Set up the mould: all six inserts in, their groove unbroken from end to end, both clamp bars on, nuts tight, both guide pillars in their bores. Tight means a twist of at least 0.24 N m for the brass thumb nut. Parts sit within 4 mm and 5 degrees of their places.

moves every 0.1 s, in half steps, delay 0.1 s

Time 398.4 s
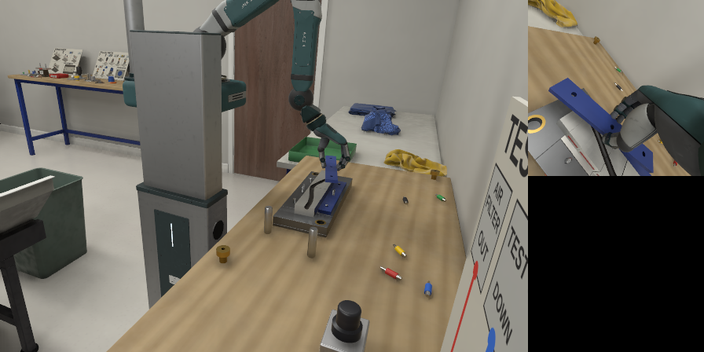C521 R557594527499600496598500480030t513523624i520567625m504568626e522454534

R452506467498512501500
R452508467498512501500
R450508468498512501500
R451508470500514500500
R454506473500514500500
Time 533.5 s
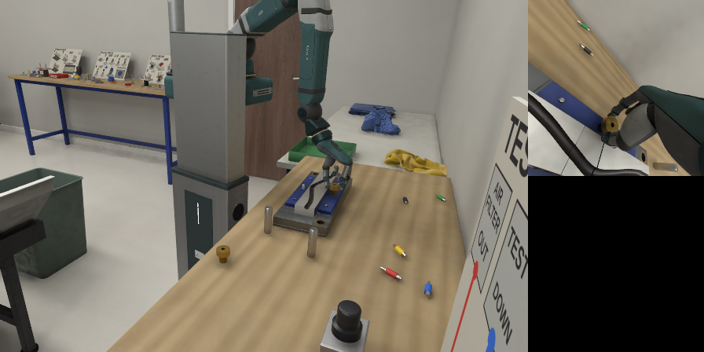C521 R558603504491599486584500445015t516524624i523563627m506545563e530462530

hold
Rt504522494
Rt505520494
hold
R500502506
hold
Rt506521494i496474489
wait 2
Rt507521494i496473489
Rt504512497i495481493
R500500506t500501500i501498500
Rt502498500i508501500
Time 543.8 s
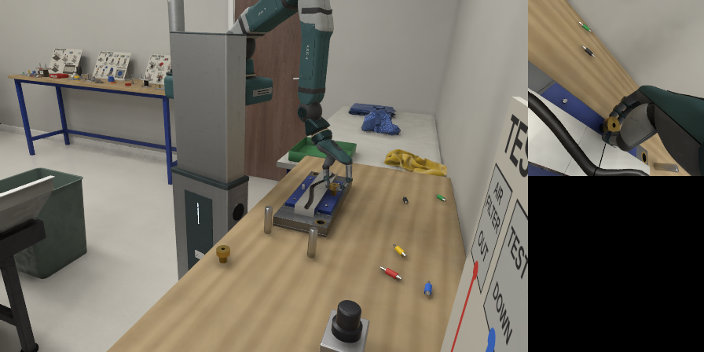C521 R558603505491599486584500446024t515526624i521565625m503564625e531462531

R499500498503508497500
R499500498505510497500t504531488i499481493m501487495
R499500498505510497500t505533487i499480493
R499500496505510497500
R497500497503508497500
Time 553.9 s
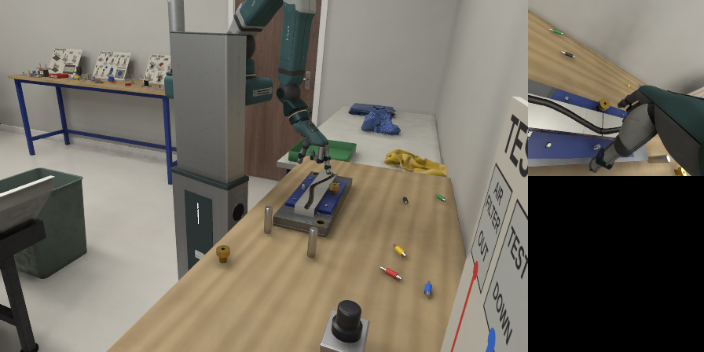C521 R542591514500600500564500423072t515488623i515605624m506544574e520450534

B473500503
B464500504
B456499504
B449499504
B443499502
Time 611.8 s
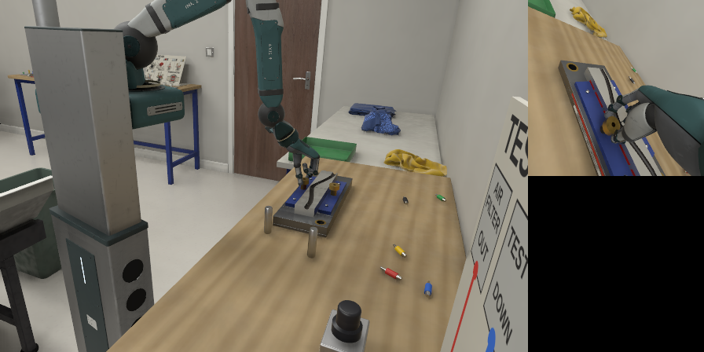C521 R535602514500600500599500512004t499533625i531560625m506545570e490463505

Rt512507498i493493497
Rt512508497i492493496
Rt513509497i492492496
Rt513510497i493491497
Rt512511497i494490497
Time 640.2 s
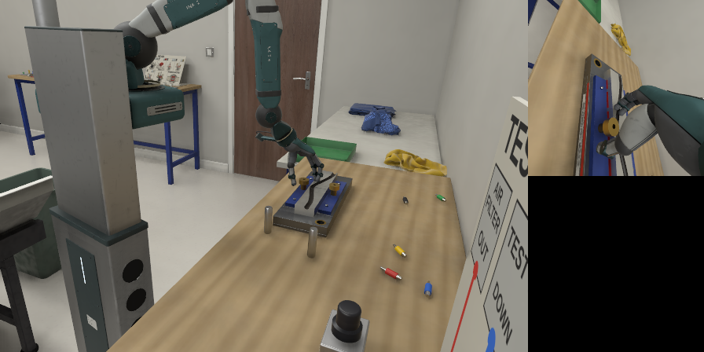C521 R536603515513596476588500548065t515510625i521592625m504588626e491464508

Rt500502500i501487500m500495500
Rt500502500m500495500
Ri500494500
Rt500499500m500499500
Rt501507499i500495499m500497499
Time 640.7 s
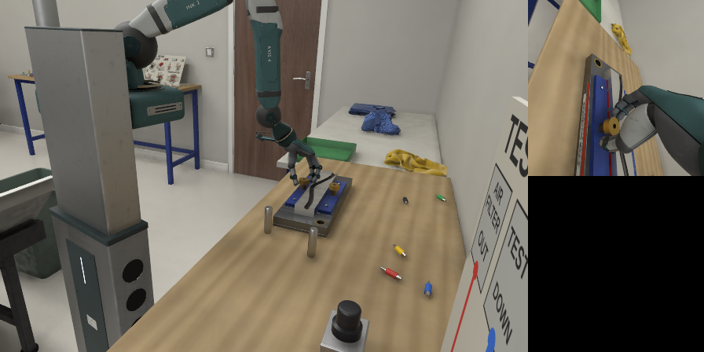C521 R536603515513596476588500548044t515517624i521577625m505576625e491464508

Rt501516497i500489499m500494499
Rt502523495i500485498m500492498
Rt499495501i500503501m500502501
Rt499491501
Rt499495501i500503501m500497501
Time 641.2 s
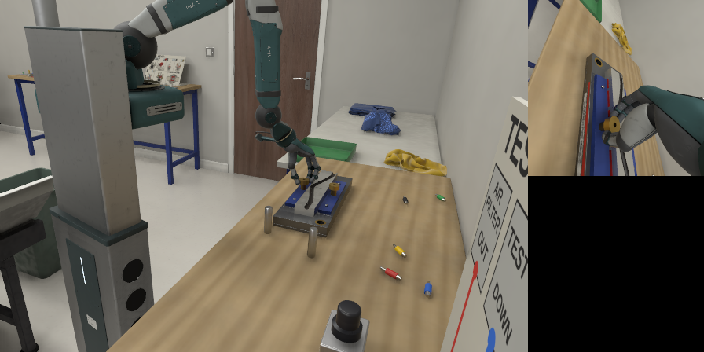C521 R535603514512596476588500548029t516526623i521568625m505570624e491464508

Ri500501500m500495500
hold
Rm500495500
hold
Rm500495500
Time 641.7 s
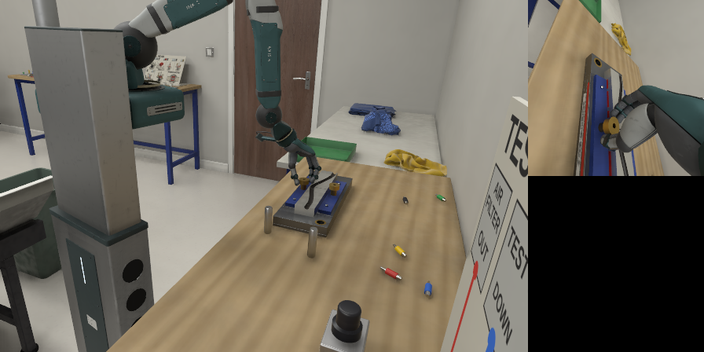C521 R536603515513596476588500548035t515520624i521574625m505568625e491464508

Rm500495500
Rm500495500
Rt501513498i500492499m500496498
Rt502526493i499484496m500493496
Rt503530490i499481495m500491495
Rt503523493i500490497
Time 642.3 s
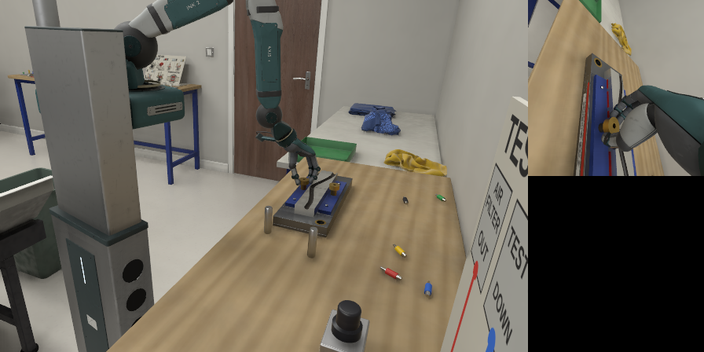C521 R535603515512596476588500548025t515525624i521566624m504564625e491464508

Rt503526491i500488496m500489495
Rt504529490i500486496m500488495
Rt504531488i499485495
Rt505534487i499482494m501484494
hold
R502498501502502499500
R502498499504506501500
R502500499506508500500
R502500499507510502500
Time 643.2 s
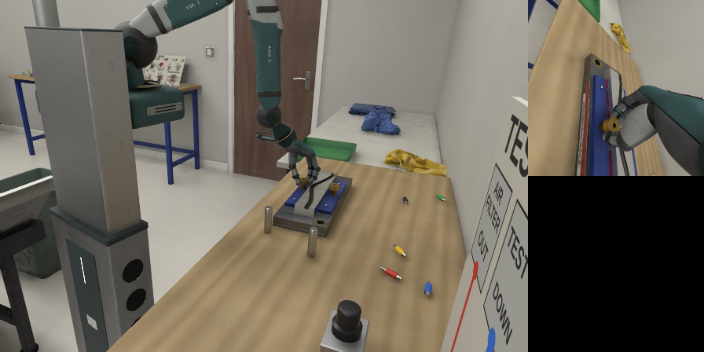C521 R536603515512597477589500546023t514526624i521565624m503562625e491464508

R502498499507510502500
R502500499507510502500
R502500499507510502500
R502500499507510502500
R502500499507510502500
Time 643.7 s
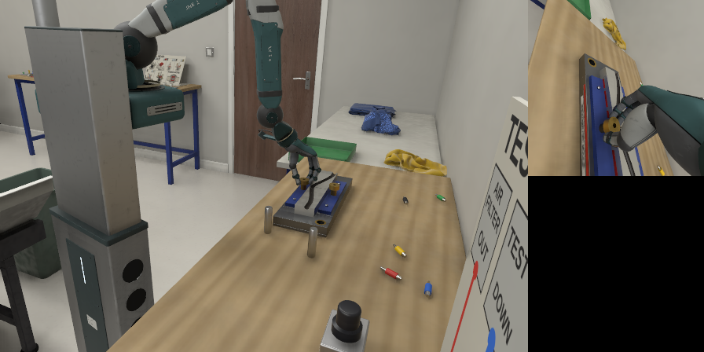C521 R536603515508598482592499538023t512526624i521564624m503562625e491464507

R502500499507510502500
R501500498507510502500t509535486
R501500498507510502500
R501500498507510502500
R501500498507510502500
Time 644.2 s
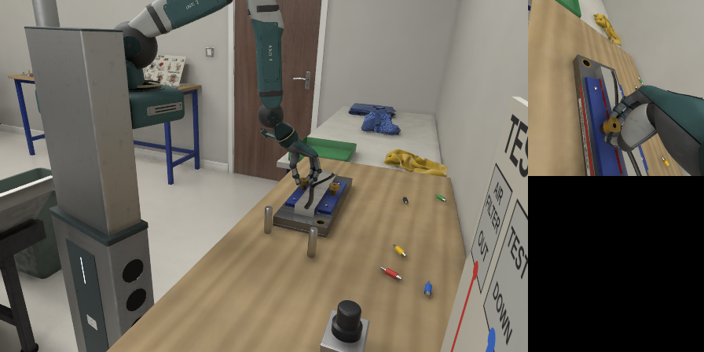C521 R536603515505599488595499530022t510526624i522564624m503562625e491464507

R501500498505508503500t512535486
R501498498504506501500
hold
R501500498502504501500
R501500498502506501500
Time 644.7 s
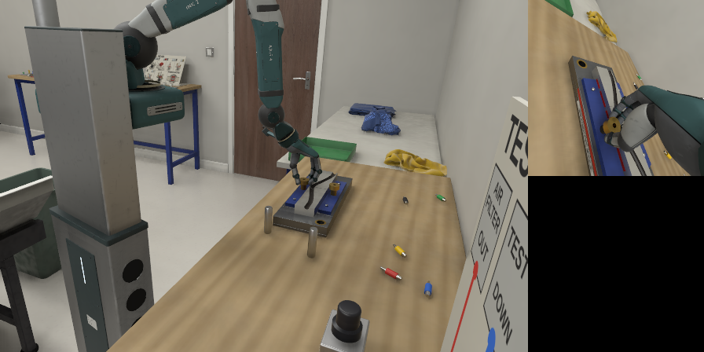C521 R536603515503600491597499525022t510526624i522564624m503562625e491464506

Rt514535486
R501498498502504499500
R501498498504506501500
hold
R501500498502504501500
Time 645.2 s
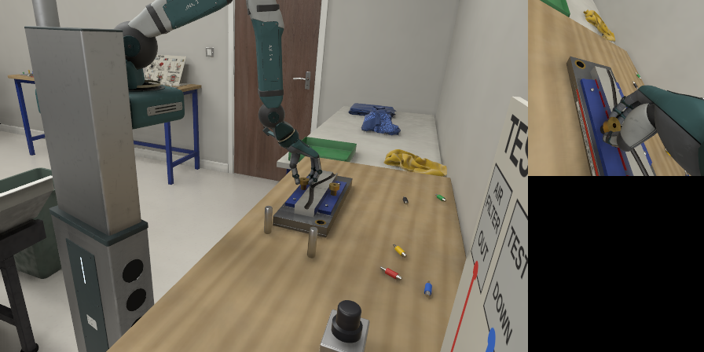C521 R536603515502600493598500522022t515526624i522564624m503563625e491464506

R501500498502504499500
R501500498504506499500
R501500498504506501500
R501500498504508501500
R503498495506510500500
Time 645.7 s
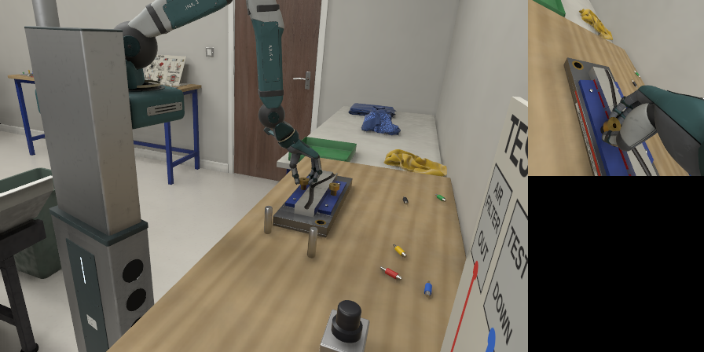C521 R536603515501600495598500519022t515526624i522563624m503563625e491464506

R503498495506512500500
R503500495506510500500
R503500495504508501500
hold
R503498495502504501500
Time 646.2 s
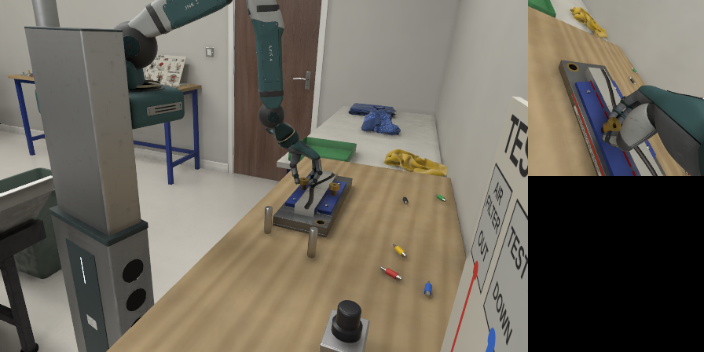C521 R536603515500600500599500512022t514526624i522563624m503563625e491464505

R500500500500500500500
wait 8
Rt511536485
hold
hold
hold
hold
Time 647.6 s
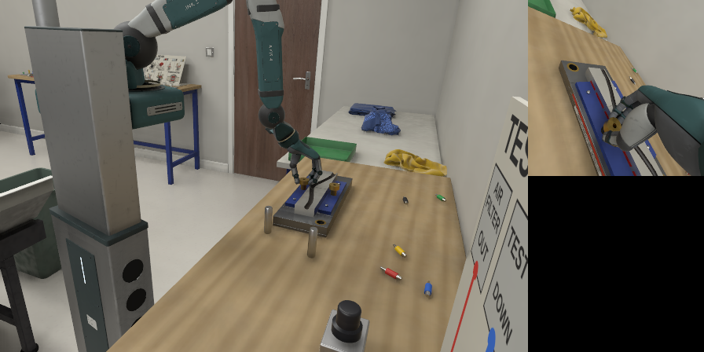C521 R536603515500600500599500512022t514526624i522563624m503563625e491464506

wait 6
R500500500500500500500
hold
hold
hold
hold
Rt506519494i499492497m501492497
Rt499500500i500499500m500499500
R500500500t500498500i500502500m500502500
Rt501496500i500504500m500504500
Rt502492500i500512501m500512500
Rt502492500i500514501m501514499
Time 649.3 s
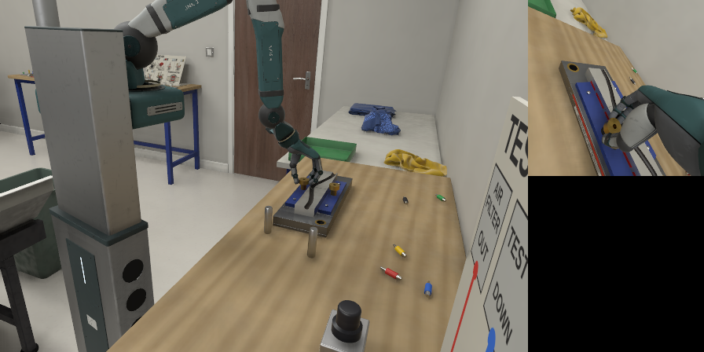C521 R536603515500600500599500512028t514522624i522565624m503565626e491464506

Rt501496500i499508501
Ri499502500
Rt500501500m500499500
Rt500501500i500499500
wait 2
R500486500
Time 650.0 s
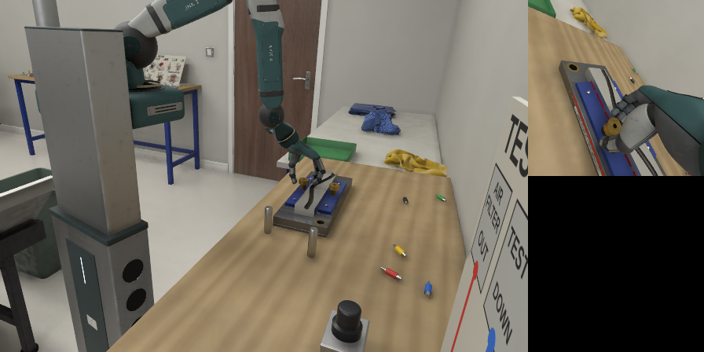C521 R536603515500600500599500512045t515517624i521576625m504577625e491464506

R501472498500502500500
R503462487500504500500
R505460474500506500500
R507468457500510500500
R508480444501514502500
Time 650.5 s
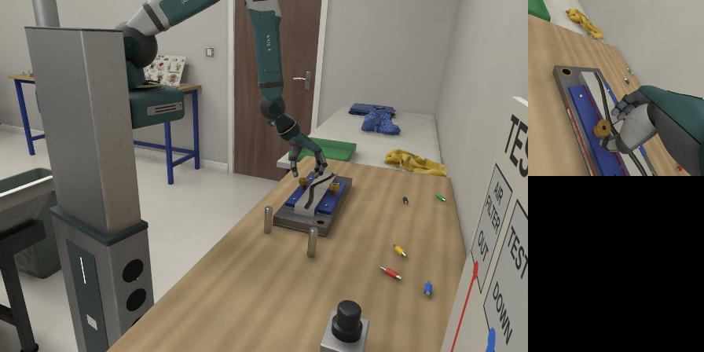C521 R536595512501600500600499509044t515517624i521576625m504577625e487457503

R506488436501516502500
R505490432500514500500
R502492431498514501500
R500494432500516500500
R499496432500516500500
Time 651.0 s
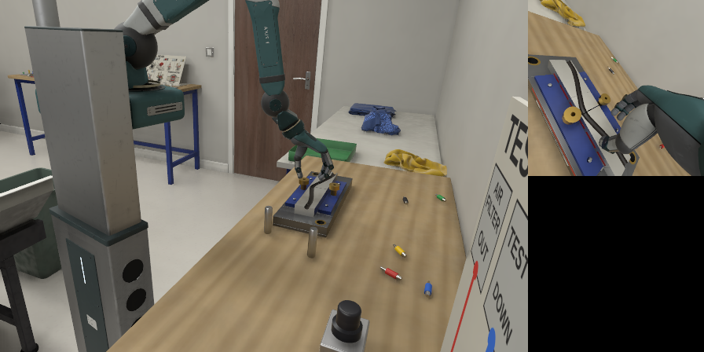C521 R538592496500600500600500495044t515517624i521576625m504577625e485454494

R497496433500514500500
R495496433498514501500
R492498432500516500500
R490498430500516500500
R490498430500516500500
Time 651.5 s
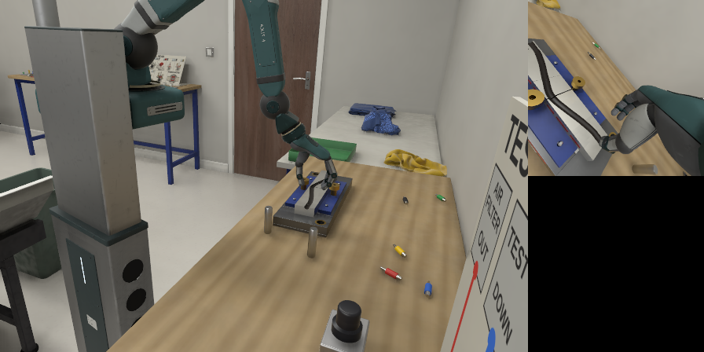C521 R537591478500600501598500481044t515517624i521576625m504577625e483453484

R490498432500514500500
R490502432498514501500
R492504430500514500500
R494506429500516500500
R494508431500514500500
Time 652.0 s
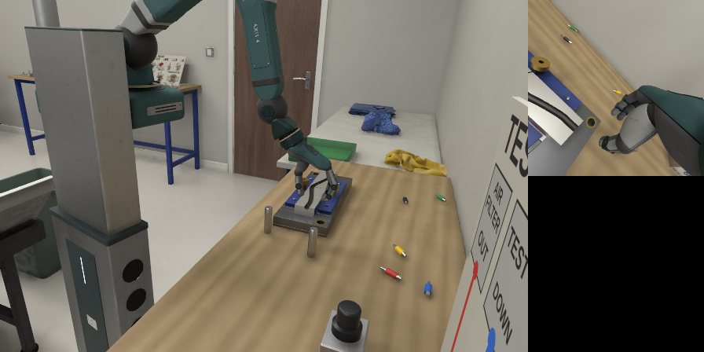C521 R534591460500600500594501467044t515517624i521576625m504577625e481454475

R495512433498514501500
R497514433500514500500
R495512435500512500500
R496510447498510499500
R496508462499508498500
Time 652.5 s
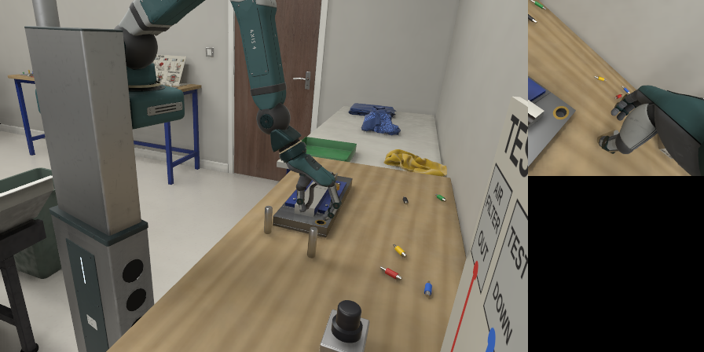C521 R533594443499600501589501454044t515517624i521576625m504577625e480458465

R496504476
R499502488
R500502494500500500500
R499502496
hold
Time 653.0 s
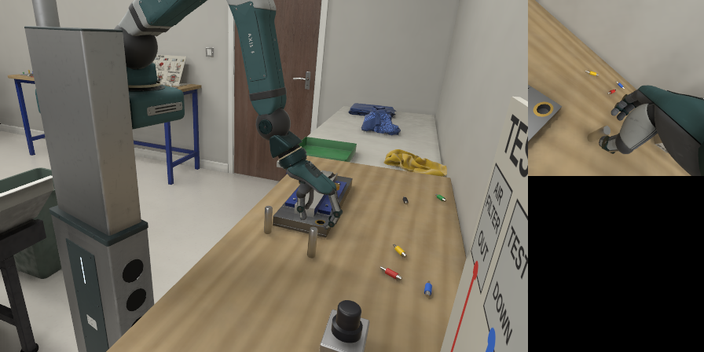C521 R533595437500600500587500451044t515517624i521576625m504577625e480460462

hold
R500500500500500500500
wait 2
R499504498t500505500i500496500m500496500
R498510499
R498516501t499500500i500501500m500501500
R498520501t500508499i500495500m500498500
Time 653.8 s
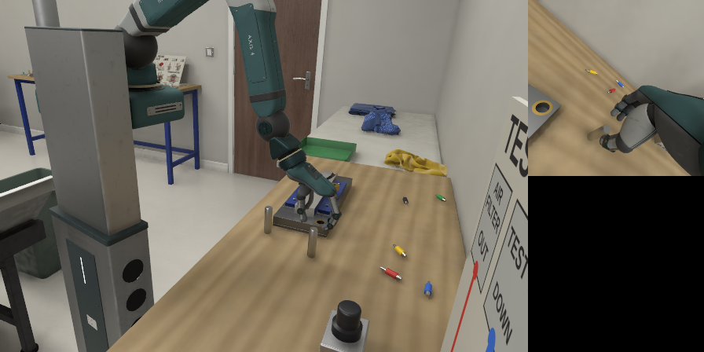C521 R533597436500600500587500451038t515520624i521573625m504574625e480461461

R498522501t500499500i500501500m500500501
R498522501t501510498i500494499m500496499
R500518500t500498500i500501500m500498500
R500512500t500498501m500499500
R500506500
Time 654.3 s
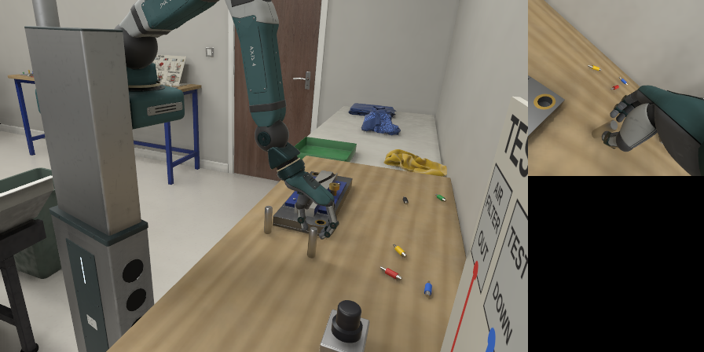C521 R532602436500600500587500451030t516526623i521570625m504572625e483465460

hold
R500502500
hold
hold
hold
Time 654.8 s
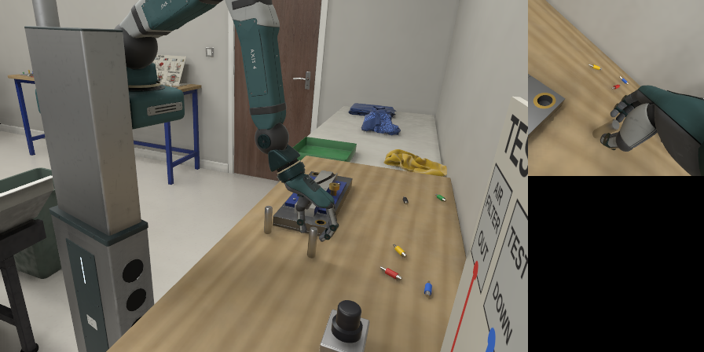C521 R533603436500600500587500451035t515522625i521572625m504572625e483466460

hold
Rt500503499
Rt500508499i500496500m500498500
Rt500505500m500495500
Rt500503500i500496500
Rt500503500i500496500m500495500
Rt500503500i500496500m500495500
Rt500503500i500496500m500495500
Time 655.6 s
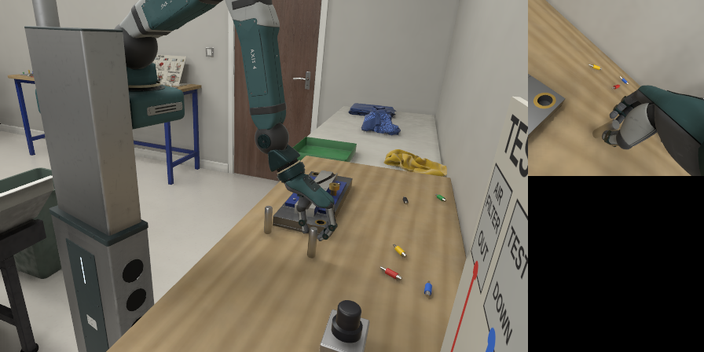C521 R533603436500600500587500451024t515528624i521567625m504567625e483466460

Rt500503500i500496500m500495500
Rt500503500i500496500m500495500
Rt500504500i500496500m500495500
Rt500499500i500496500m500499500
Rt500502500i500499500m500499500
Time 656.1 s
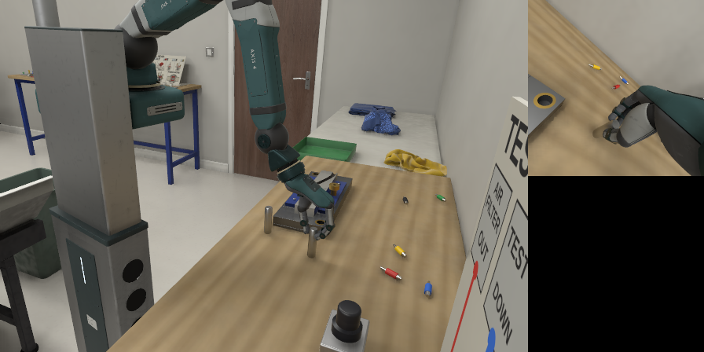C521 R533603436500600500587500451015t515531625i521561625m504560626e483466460

Rt500509497i500496498m500497498
Rt501516495i499493497m500495498
Rt501513496
hold
Rm501495498
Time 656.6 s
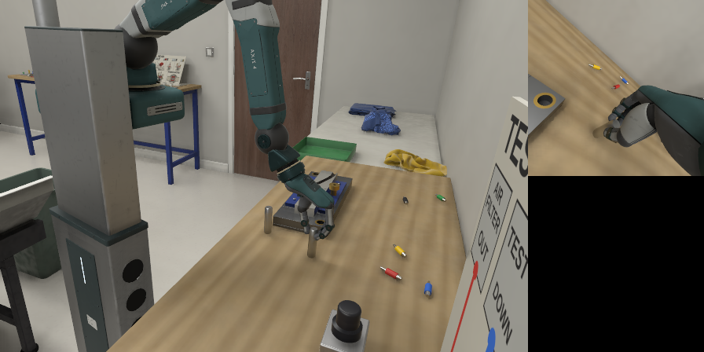C521 R533603436500600500587500451012t515533624i521560625m504560625e483466460

hold
hold
R498490501
R499478502
R502464508499498498500
R506456513499496498500
